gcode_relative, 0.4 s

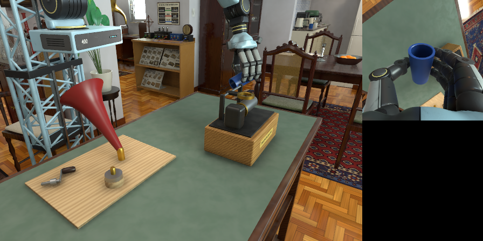R 804 160 188, 23 -16 -96, 56 -78 26, 47, tips 0 -40 175, 30 28 177, 0 31 178, -30 31 178. Base. Camera 863 -894 446, -28 87 -41, 95 31 -1

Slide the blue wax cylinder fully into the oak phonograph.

G91 G1 X21.0 Y-23.8 Z-10.1 A2.4 B12.3 C10.5 S32.5
M100 (index) 0.0 0.6 0.9
